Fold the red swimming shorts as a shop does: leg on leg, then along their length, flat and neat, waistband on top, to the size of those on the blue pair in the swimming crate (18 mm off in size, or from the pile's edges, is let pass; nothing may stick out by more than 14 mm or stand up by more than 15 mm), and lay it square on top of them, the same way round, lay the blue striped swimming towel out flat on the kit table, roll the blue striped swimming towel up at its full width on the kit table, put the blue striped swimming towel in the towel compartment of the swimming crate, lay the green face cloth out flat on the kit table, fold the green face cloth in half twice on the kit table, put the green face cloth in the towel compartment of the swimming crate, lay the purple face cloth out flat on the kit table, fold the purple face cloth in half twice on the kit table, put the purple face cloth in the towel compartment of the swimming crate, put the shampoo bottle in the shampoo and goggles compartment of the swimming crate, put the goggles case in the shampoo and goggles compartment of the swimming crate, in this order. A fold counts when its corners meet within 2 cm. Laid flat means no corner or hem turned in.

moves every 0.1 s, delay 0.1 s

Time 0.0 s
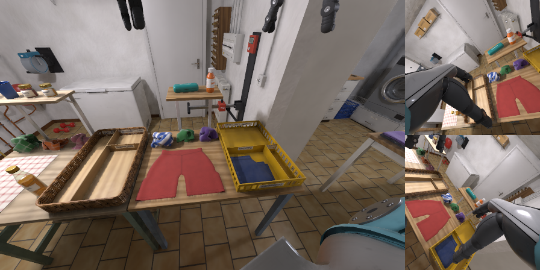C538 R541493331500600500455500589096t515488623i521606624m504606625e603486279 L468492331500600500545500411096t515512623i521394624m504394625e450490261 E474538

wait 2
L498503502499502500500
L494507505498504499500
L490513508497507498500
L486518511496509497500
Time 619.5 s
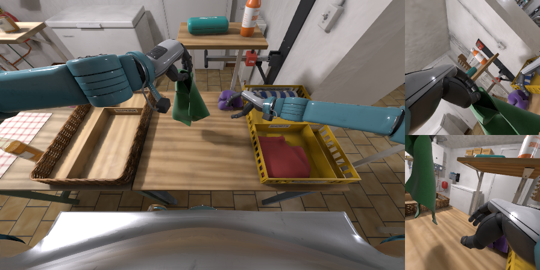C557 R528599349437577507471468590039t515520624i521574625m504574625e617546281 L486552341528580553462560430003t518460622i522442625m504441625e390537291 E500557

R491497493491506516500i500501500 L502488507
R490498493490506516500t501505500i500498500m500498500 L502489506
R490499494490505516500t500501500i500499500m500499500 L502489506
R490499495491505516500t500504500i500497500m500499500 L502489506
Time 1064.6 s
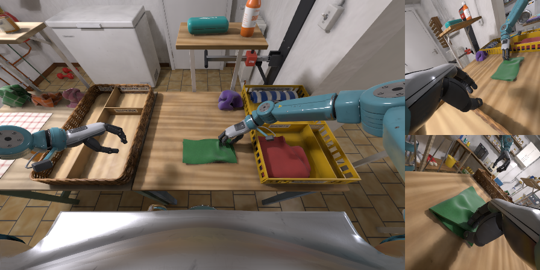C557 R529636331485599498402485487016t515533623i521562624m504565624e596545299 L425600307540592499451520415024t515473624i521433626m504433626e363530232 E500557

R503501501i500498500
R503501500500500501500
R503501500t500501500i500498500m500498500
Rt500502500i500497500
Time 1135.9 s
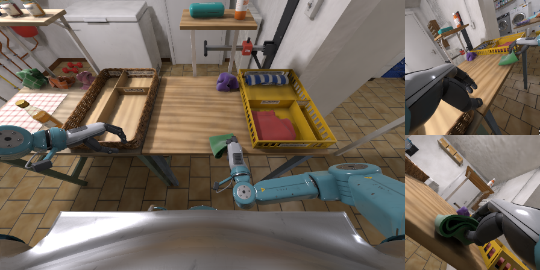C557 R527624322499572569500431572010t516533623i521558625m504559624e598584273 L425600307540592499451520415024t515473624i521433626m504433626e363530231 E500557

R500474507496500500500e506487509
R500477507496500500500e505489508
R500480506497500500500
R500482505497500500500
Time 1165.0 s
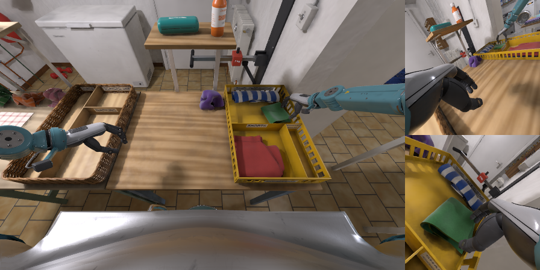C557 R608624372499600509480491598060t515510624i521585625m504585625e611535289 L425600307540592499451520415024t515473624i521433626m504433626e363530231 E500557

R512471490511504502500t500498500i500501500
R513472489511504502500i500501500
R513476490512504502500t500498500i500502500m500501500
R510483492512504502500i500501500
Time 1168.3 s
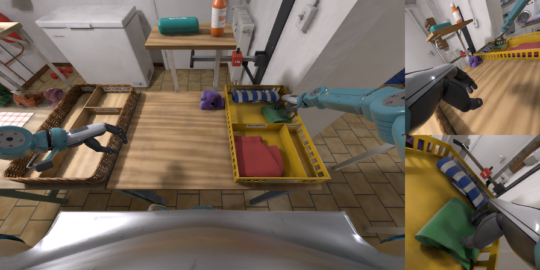C557 R604633379500600502482498598041t516519625i521574625m504575625e601546296 L425601308540592499451520415024t515473624i521433626m504433626e364531232 E500557

R505503499500501500500i500501500m500501500
R505502499500501500500t499499499
R505502499500501500500
R504503500500501500500t498498500
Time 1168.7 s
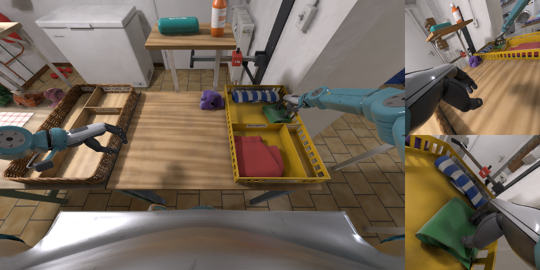C557 R606633378499600502484498599041t516519624i521575625m504575625e602547295 L425601308540592499451520415024t515473624i521433626m504433626e364531232 E500557

R503502500500501499500
R502502500500501499500
hold
hold
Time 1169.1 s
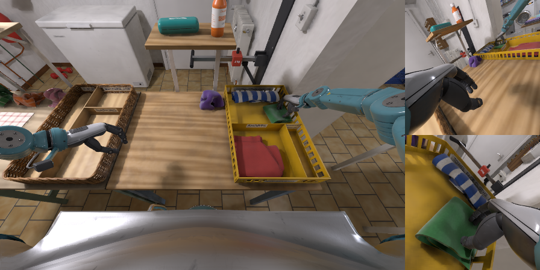C557 R607633379500600502485498599042t515519624i521575625m504575625e602546295 L425601308540592499451520415024t515473624i521433626m504433626e363531232 E500557

R501502499t498499500
R501499499501500500500
R501495499503500500500
R501490498504500501500t498499501
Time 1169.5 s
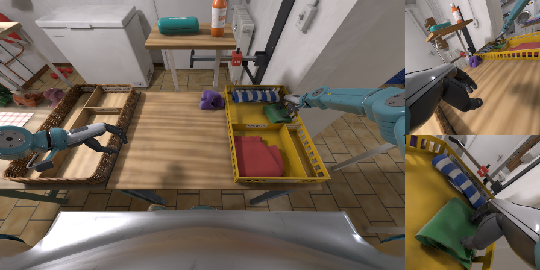C557 R607632378500600503486497599042t515518624i521575625m504576625e602546295 L425601308540592499451520415024t515473624i521433626m504433626e363531232 E500557

R502485498504500501500t499495501i500503500m500503501
R504480496506500501500t500496500m500503500
R505476492509501501500t501498500
R509473486510502501500t502497500i500504500m500504500
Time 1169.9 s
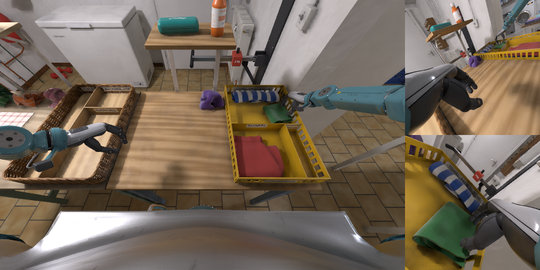C557 R608625377499599511486489598048t514515625i521578625m504578625e608540292 L425601307540592499451520415024t515473624i521433626m504433626e363531232 E500557

R513471482510502501500t501499500i500502500m500502500
R514470480511502502500t501495500i500505500m500505500
R513473480511501502500t500498500i500502500m500502500
R510480484510501501500t500494500i500506500m500506500
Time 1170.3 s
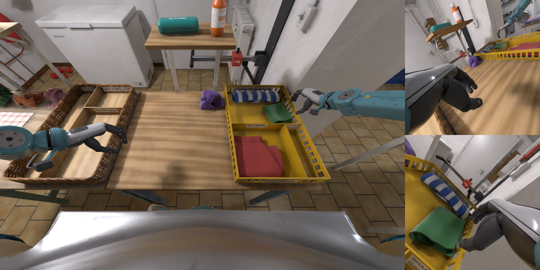C557 R613613370497596527490473596056t515511625i521582625m504582625e620532279 L425601308540592499451520415024t515473624i521433626m504433626e363531232 E500557

R508487489509502501500
R504494495506501501500
hold
R500500500
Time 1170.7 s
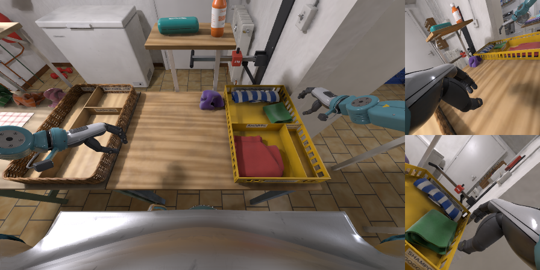C557 R616608367497593537491462592065t515507625i521587625m504587625e627533267 L425601308540592499451520415024t515473624i521433626m504433626e363531232 E500557

hold
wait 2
R488496498t500499500i500501500m500501500
R477492495501500500500i500502500
R472490494502500500500t500499500m500501500
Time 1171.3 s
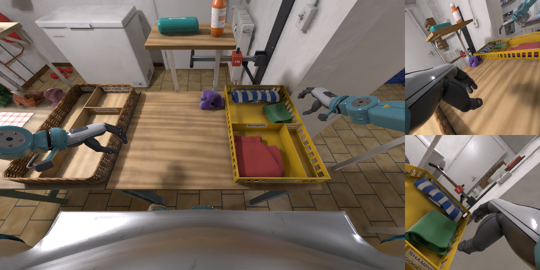C557 R614608366497593537491463592065t515507625i521587625m504587625e627532267 L425601307540592499451520415024t515473624i521433626m504433626e363531232 E500557

R472492493t500498500m500501500e501494498
R472494494501500500500
R472495494502500500500i500501500m500501500
R471494495m500501500e500501500
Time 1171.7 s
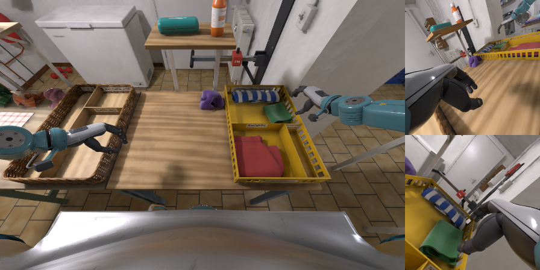C557 R602604364497592539492460591068t515505625i521588625m504588625e628529267 L425601307540592499451520415024t515473624i521433626m504433626e363531232 E500557

R472495495501500501500t500499500i500501500m500502500e500505500
R472496495501500501500
R472497495502500500500t500499500i500501500
R471498496502499500500e497507506
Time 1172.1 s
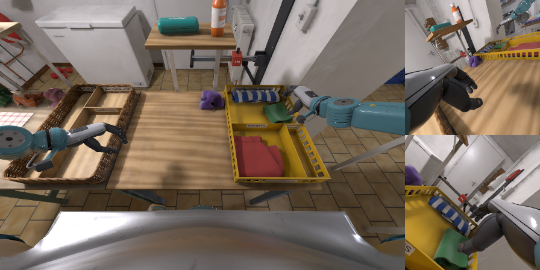C557 R590602362496591542492458591071t515504625i521589625m504590625e627530268 L425601308540592499451520415024t515473624i521433626m504433626e363531232 E500557

R472498497t500499500i500502500m500501500e497510506
R472499497501500501500i500501500e497510506
R472499497502500500500t500498500i500501500m500501500e495509509
R472499497502500500500
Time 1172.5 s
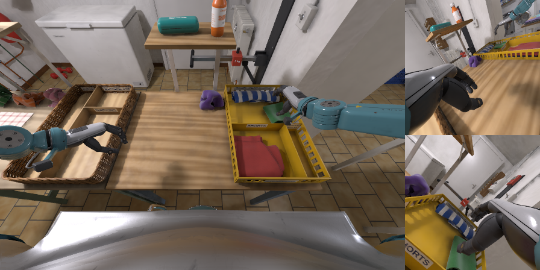C557 R578601360496590543492456590073t515503625i521591625m504591625e626533270 L425600307540592499451520415024t515473624i521433626m504433626e363530232 E500557

R472499498502500500500i500501500m500501500
R471499499
R471501499502500500500i500501500m500501500
R470502500
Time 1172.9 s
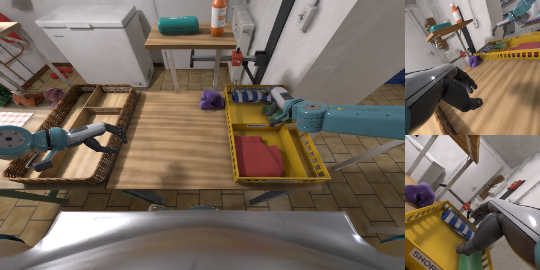C557 R566600359496589546492454588075t515502625i521592625m504592625e622535276 L425600307540592499451520415024t515473624i521433626m504433626e363530232 E500557

R469503500502500500500t500499500i500501500m500501500e483506521
R467505501502500501500e480506523
R465507500502500501500e478509523
R464510500502500500500e475512523
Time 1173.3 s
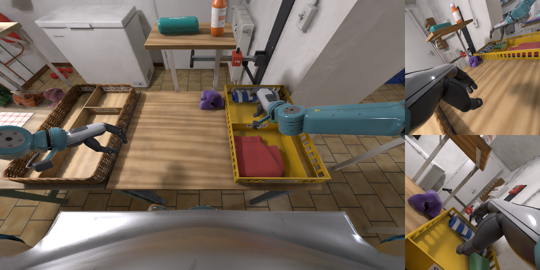C557 R553602359496587548492451587076t515501625i521592625m504592625e615538285 L425600307540592499451520415024t515473624i521433626m504433626e363530232 E500557

R462511501502500500500t501499500i500501500m500501500e472514523
R462512501502500500500e470516521
R463513501502500500500e469517519
R464513501503500500500e470516516
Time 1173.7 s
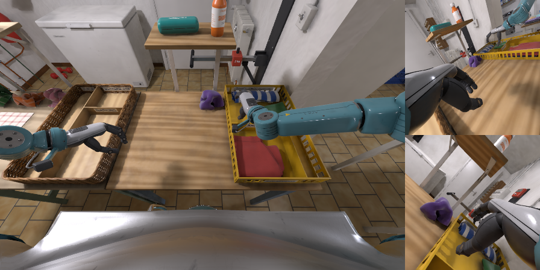C557 R537606359496586551492449586078t515500625i522593625m504593625e604544294 L425600307540592499451520415024t515473624i521433626m504433626e363530232 E500557

R466513501m500501500e470516514
R469512501502500500500e472515511
R472511500502500500500t500499500i500501500e475514508
R476509500503499500500e478512505
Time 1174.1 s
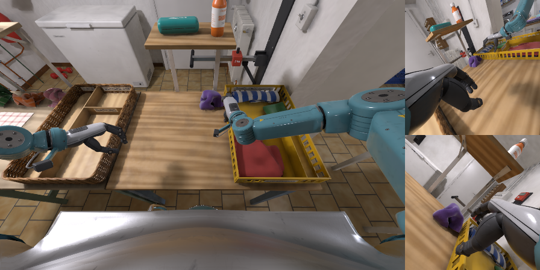C557 R523611360496584553493446584078t515500625i522593625m504594625e591551300 L425600307540592498451520415024t515473624i521433626m504433626e363530232 E500557

R481509500m500501500e482511503
R487507500502500501500e487508502
R491504500502500501500
hold
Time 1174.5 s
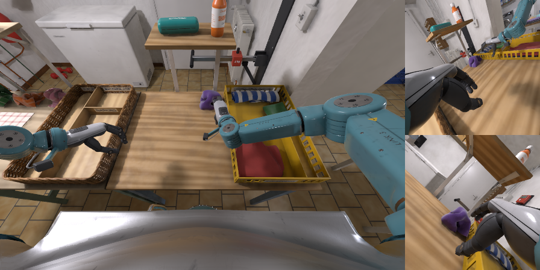C557 R514615360495583556493444582080t515499625i522594625m504595625e583555302 L425601307540592499451520415024t515473624i521433626m504433626e363531232 E500557

hold
hold
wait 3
R500500501
hold
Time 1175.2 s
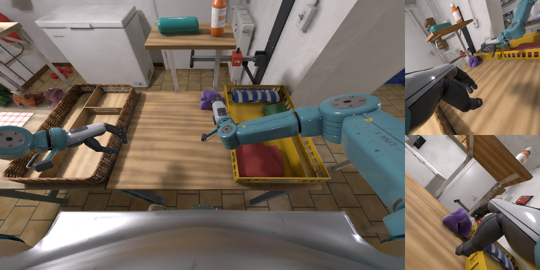C557 R513615360495582557492443582080t515499625i522594625m504595625e582556302 L425601307540592499451520415024t515473624i521433626m504433626e363531232 E500557

hold
hold
R500507518501500500500
R500513536502500500500t500504500i499497500m500498500
R500515542502499500500t500501500i500498500e482506503
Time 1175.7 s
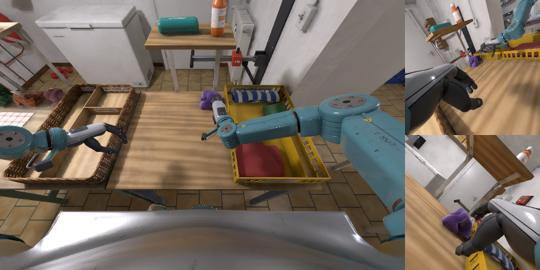C557 R513616363495582557493442581080t515499625i522594625m504595625e581557302 L425601308540592499451520415024t515473624i521433626m504433626e363531232 E500557

R499514538t500503500i500496500m500495500e481505503
R499514534502499500500t500503500i500497500e480508502
R499514529i500496500m500495500e480511500
R499513524502499501500t500503500i500497500e481511498
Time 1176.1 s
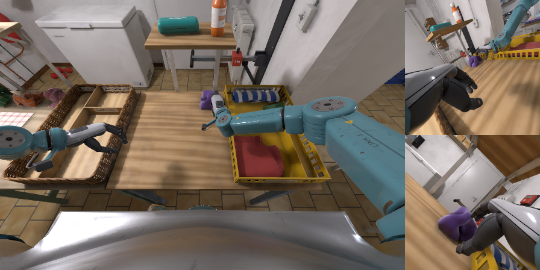C557 R513623379494580559492440580073t516503625i521590625m504590625e573560303 L425600307540592499451520415024t515473624i521433626m504433626e363530232 E500557

R500512520t500503500i500496500m500495500e481511497
R500513515e482511497
R499513512501500500500t500503500i500495500m500495500e483510497
R499512509t500503500
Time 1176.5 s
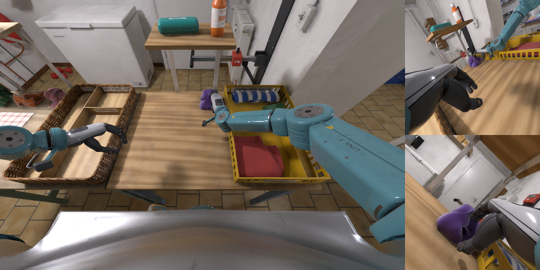C557 R513628388493579561491439579065t516506625i521586625m504585625e565564302 L425601308540592499451520415024t515473624i521433626m504433626e363531232 E500557

R499510508t500505500i500495500m500495500
R500508508499500500500t500503500i500495500m500495500
R500507508498500500500t500504500i500495500m500495500
R499506508498500500500t499503500i500495500m500495500
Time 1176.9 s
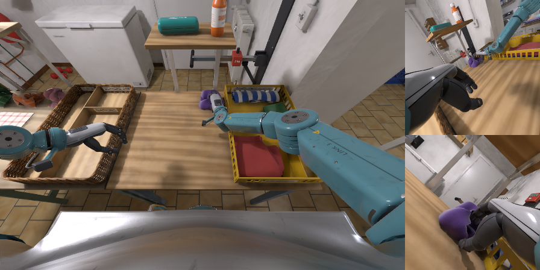C557 R512632392493579561491439579052t516513625i521580625m504580625e559567301 L425600307540592499451520415024t515473624i521433626m504433626e363530232 E500557

R499505506498500499500t499503500i500496500m500496500
R500504504t500503500i500497500
Rt500505499i500495499m500497499
Rt501512498i500491499m500495499
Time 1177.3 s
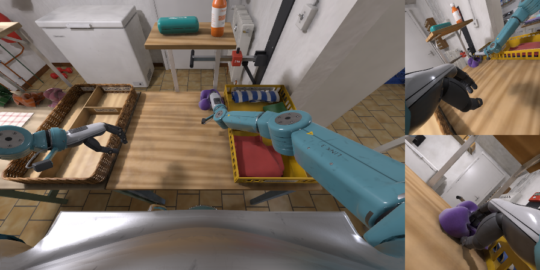C557 R512633395494581558491441580041t515519624i521575625m504575625e555568300 L425600307540592499451520415024t515473624i521433626m504433626e363530232 E500557

Rt501514497i500489498m500494499
Rt500508499i500493499
Rt500502500i500497500m500497500
Rt499498501m500498500
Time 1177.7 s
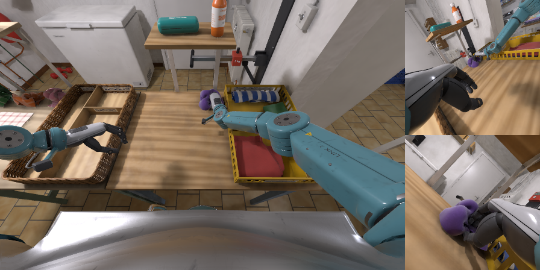C557 R512634395494581559491441580021t516531622i521565624m504569624e555568300 L425600307540592499451520415024t515473624i521433626m504433626e363530232 E500557

Rt499497501i500500501
hold
Rm500499501
hold
Rt500499501
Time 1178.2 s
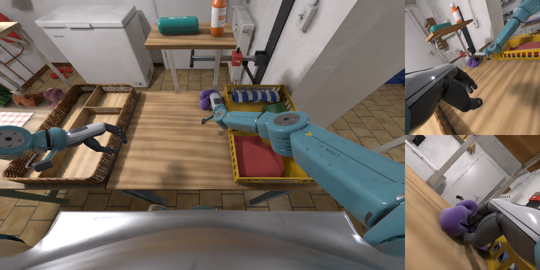C557 R512634394494581559491441580023t515528623i521565625m504567625e555568300 L425600307540592499451520415024t515473624i521433626m504433626e363530232 E500557

R500500500499500500500m500499500
R499500501496499500500t500498500i500501500m500501500
R498501502493499499500t500498500i500502500
R497502503491499499500t500496500i500505500m500505500
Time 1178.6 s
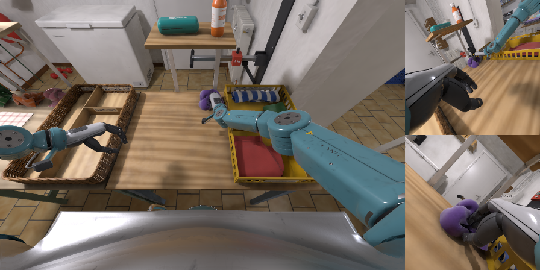C557 R512634395494583556490444582024t515527624i521566625m504566625e555568300 L425600307540592499451520415024t515473624i521433626m504433626e363530232 E500557

R497502503490499499500t500498500i500503500m500502500
R498501502490498499500i500502500
R499502501491498499500t500502500i500499500m500498500
R498502501494499499500m500499500
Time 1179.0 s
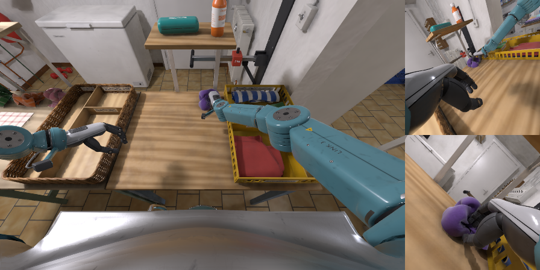C557 R511635395494590543488456589029t515525624i521569625m504569625e553565302 L425600307540592499451520415024t515473624i521433626m504433626e363530232 E500557

R498502501496500499500t501508499i500494499m500497499
R499503500497500500500t502515496i500490497m500495498
R499503499498500500500t502516495i500489497m500494498
R500502499498500500500t501513496i499491498
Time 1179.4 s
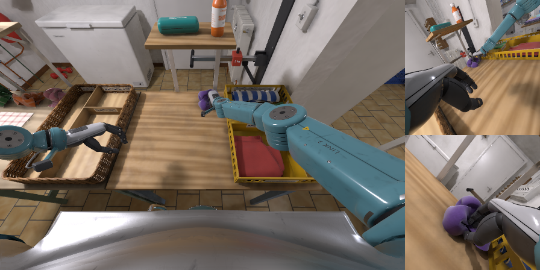C557 R511636395494592538487461591015t516535622i521564624m504565624e550564302 L425600307540592499451520415024t515473624i521433626m504433626e363530232 E500557

Rm500496500
Ri500493498
Rt501506498i500492498m500496499
Rt501507498m500495499
Ri500492498
Rt501507498i500492498
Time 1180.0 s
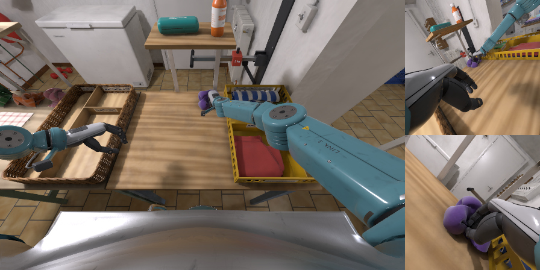C557 R510635395494593537487462592005t516541621i521560624m504562624e550564302 L425600307540592499451520415024t515473624i521433626m504433626e363530232 E500557

Rt501507498i500492498m501495499
Rt501507498i499492498
Rt501507498i499492498
Rt501507498i499493498m500496499
Ri500492498m500496499
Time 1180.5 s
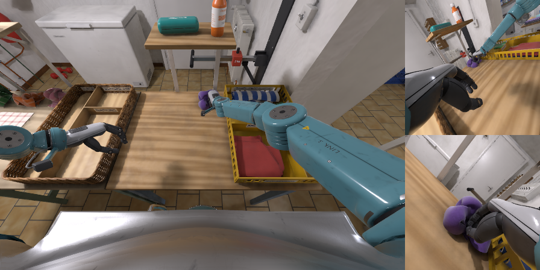C557 R510635395494593537487462592000t516544621i520557624m505559624e550564302 L425600307540592499451520415024t515473624i521433626m504433626e363530232 E500557

Rt501507498m500496499
Rt501507497i500492497m500496499
Rt501507498i500493497m500496499
Ri500493497
R500503499t499490505i500503502m499501502
Rt499494504i500500502m499498502
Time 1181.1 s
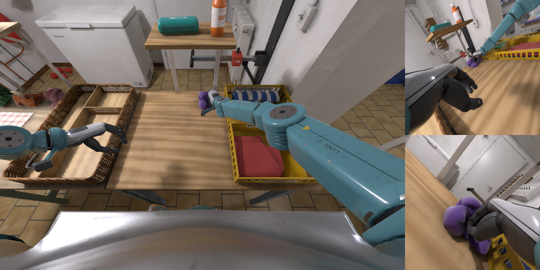C557 R510635395494593537487462592000t515545621i521556624m504556624e550564302 L425600307540592499451520415024t515473624i521433626m504433626e363530232 E500557

Rt500497503i500499501
Rt500500501i500496500m500496500
R500500495500500500500t500502501i500495500m500495500
R497491487501500500500t500503501i500495500m500494500
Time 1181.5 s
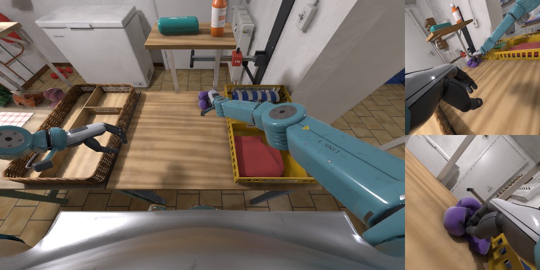C557 R510635395495593537487462592000t515544624i521555626m504554626e550563302 L425600307540592499451520415024t515473624i521433626m504433626e363530232 E500557

R496484481502500500500i500493499m500499499
R496481481502500500500t501504498i499494498m501497498
R496482484502500501500t501514496i499488496m501493498
R496485487502500501500t502521492i498486494m501491497
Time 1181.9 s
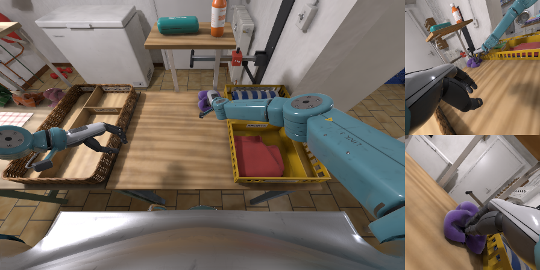C557 R508628388494592540487460591000t514542626i521551626m504551625e561558305 L425600307540592499451520415024t515473624i521433626m504433626e363530232 E500557

R497489490503500500500t503523491i498486494m500492497
R498493493t503523491i498485494m500492496
R499496496502500500500t502500500i501499500m500502500
Rt502499500m501502500
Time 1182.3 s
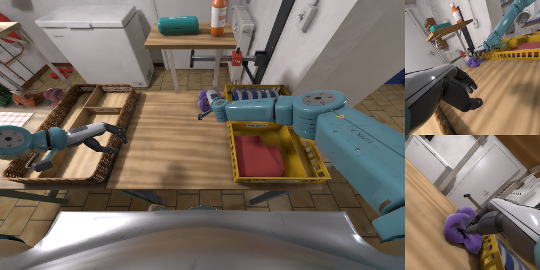C557 R507624384494590543487457589000t512544625i518551626m503548625e566556305 L425600307540592499451520415024t515473624i521433626m504433626e363530232 E500557

hold
Rt502501499
Rt501504498i500497499m500499499
Rt501506497i500496498
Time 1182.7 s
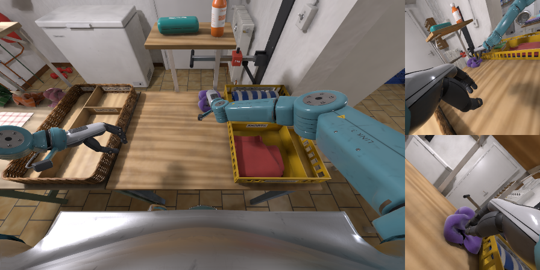C557 R507624384494590544487456589000t514541625i521551626m504550625e567556305 L425600307540592499451520415024t515473624i521433626m504433626e363530232 E500557

Rt502510497i499494498m500497499
Rt502515495i499491496m500496498
Rt502516494i499490496
Rt502509497i499494497m500498499
Rt502510496i499493497
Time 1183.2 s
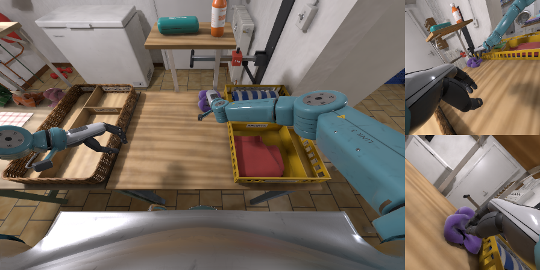C557 R507624384494590544487456589000t514544624i521550626m504549625e567556305 L425600307540592499451520415024t515473624i521433626m504433626e363530232 E500557

Rt502511496m501497499
Rt503513495i499491496m501497498
Rm501496498
Rt503514495i499490496m500496498
Rt503515494i499489496m500495498
Rm500496498
Rt502511496i499491497
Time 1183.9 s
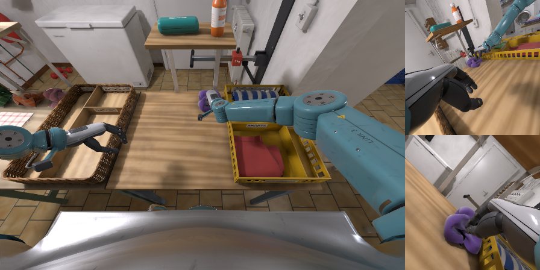C557 R507624384494590544487456589000t514545624i522551626m504549625e567556305 L425600307540592499451520415024t515473624i521433626m504433626e363530232 E500557

Rt502509497i499493497m500497499
Rt502508497m500498499
Rt502508497i498494497
Rt502510496i498493497
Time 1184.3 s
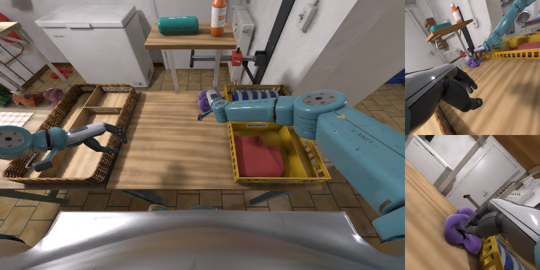C557 R507624384494590544487456589000t514544624i522551625m504550625e567556305 L425600307540592499451520415024t515473624i521433626m504433626e363530232 E500557

Rt502512495i499491496m501497498
Rt503514495i499490496m501496498
Rt503515495i499489496
Rt503516494m500495498
Rt502512495i499491496m500496498
Rt502507498i499494498m500498499
hold
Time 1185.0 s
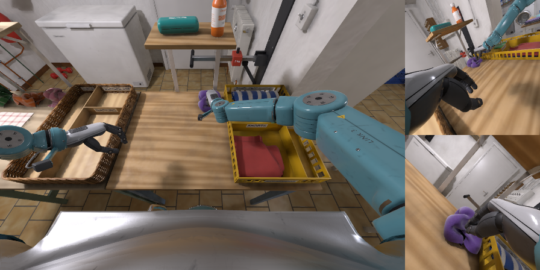C557 R507624384494590544487456589000t514545624i522551626m504550625e567556305 L425600307540592499451520415024t515473624i521433626m504433626e363530232 E500557

Rt502509496i498493497m500497498
Rt502505498i499495498m500498499
Rt502507498i499495498
Rt503513495i499491496m501497498
